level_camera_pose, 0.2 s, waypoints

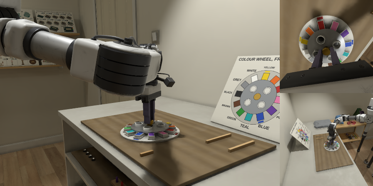R 26 212 776, 0 100 0, -45 0 -89, 25. Base. Camera 273, 0 15 99, 100 3 0
R507553444500600500455500411025 B500500500

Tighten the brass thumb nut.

R507553444501600500415501447000
